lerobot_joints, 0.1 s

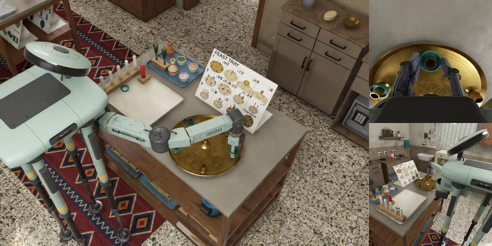R joints 80 94 -89 56 -90 90 -137, 643 -543 841, 3 -7 -100, -92 -39 0, 50. Torso joints 618. Base. Camera -315 -1086 2377, 46 43 -78, 69 -73 1
{"j1.pos": 80.1, "j2.pos": 94.3, "j3.pos": -89.0, "j4.pos": 55.8, "j5.pos": -89.9, "j6.pos": 90.3, "j7.pos": -137.1, "grip.pos": 42, "t1.pos": 617.6, "forward.pos": 0.0, "left.pos": 0.0, "turn_left.pos": 0.0}

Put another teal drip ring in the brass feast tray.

{"j1.pos": 80.1, "j2.pos": 93.9, "j3.pos": -89.2, "j4.pos": 56.0, "j5.pos": -90.1, "j6.pos": 89.8, "j7.pos": -137.0, "grip.pos": 34, "t1.pos": 617.6, "forward.pos": 0.0, "left.pos": -0.1, "turn_left.pos": 0.0}
